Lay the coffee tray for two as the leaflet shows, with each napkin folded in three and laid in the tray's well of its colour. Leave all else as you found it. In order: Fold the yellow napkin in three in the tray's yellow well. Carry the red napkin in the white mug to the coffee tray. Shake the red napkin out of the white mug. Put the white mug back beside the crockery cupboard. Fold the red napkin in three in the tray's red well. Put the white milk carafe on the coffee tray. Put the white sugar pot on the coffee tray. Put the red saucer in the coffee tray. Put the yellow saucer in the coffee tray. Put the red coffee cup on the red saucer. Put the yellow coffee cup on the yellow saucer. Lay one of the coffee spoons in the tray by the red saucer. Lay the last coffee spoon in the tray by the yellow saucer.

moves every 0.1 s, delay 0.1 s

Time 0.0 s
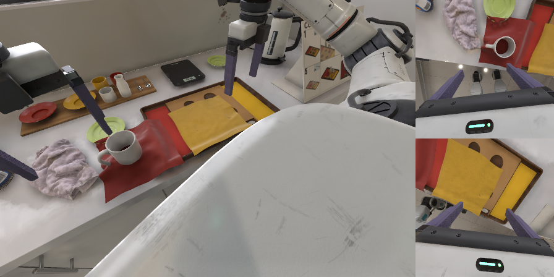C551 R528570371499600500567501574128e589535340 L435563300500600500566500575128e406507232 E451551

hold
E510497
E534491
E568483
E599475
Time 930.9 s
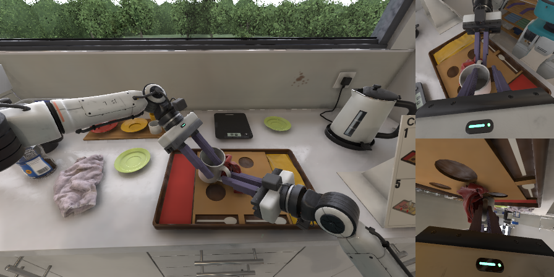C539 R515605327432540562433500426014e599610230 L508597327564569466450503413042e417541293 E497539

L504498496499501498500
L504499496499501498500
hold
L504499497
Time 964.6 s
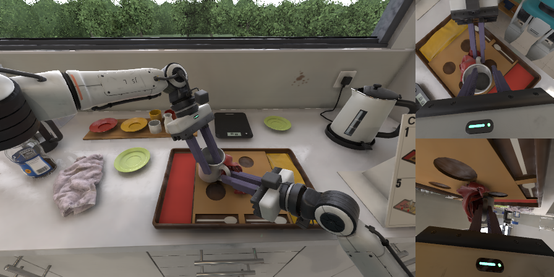C539 R513602328432540562433500426014e597608232 L505594330543583466440499420042e427531297 E497539

L501501500491499489500
L501501499492500489500
L501500499494500492500
L500500500496500495500
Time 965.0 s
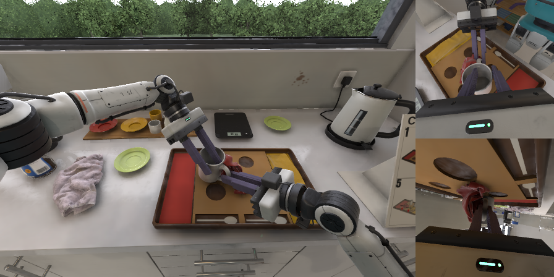C539 R513602328432540562433500426014e597608232 L505595330556570457440499420042e426539297 E497539

hold
hold
hold
L501500499500500500500
L502500498499500499500
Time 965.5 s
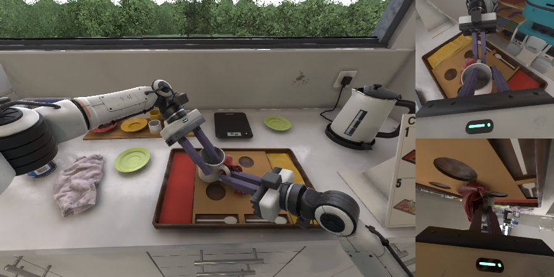C539 R513602328432540562433500426014e597608232 L506595330559567455440499420042e427540297 E497539

L502500498
hold
hold
L502500498
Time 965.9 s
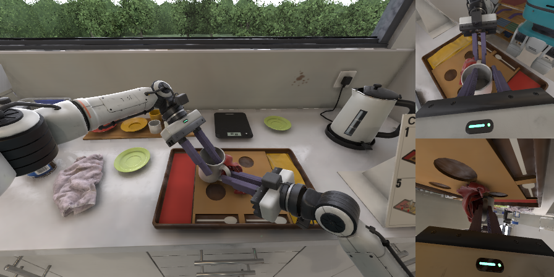C539 R514602328432540562433500426014e597608231 L506595330559567455440499420042e427540297 E497539

L503500497
L503500497
hold
L502500498499501499500
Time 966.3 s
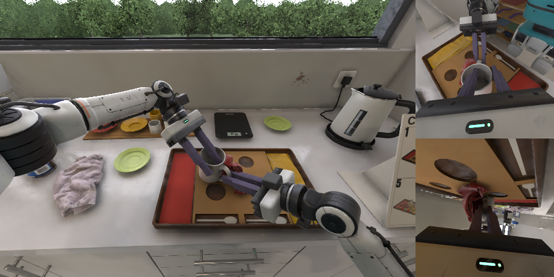C539 R514602328432540562433500426014e597608231 L506595329559567455440499420042e426540297 E497539

hold
hold
L504500496
L505501495
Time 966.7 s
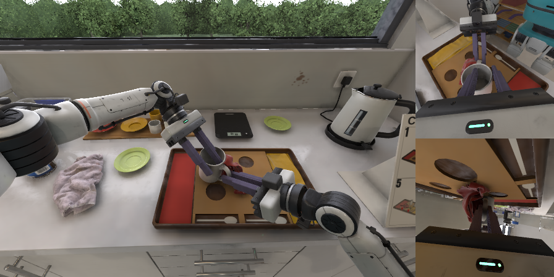C539 R514602328432540562433500426014e597608231 L507595329560566455441499420042e427540297 E497539

L505501495499501499500
hold
L504500496
hold
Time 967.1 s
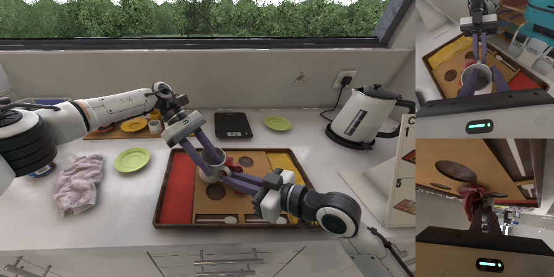C539 R514602328432540562433500426014e597608231 L507595329560566455441499419042e426541297 E497539

hold
L502500495500503499500
L501500495500505499500
L500500495499506500500
L500500496499506500500
L500500496499505500500
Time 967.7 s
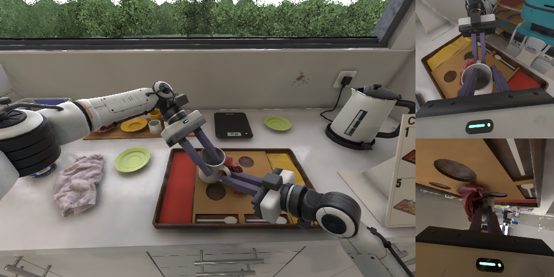C539 R514602328432540562433500426014e598608231 L506595329558566452437499422043e429541298 E497539

hold
hold
L501500495499503500500
L500500495499505500500
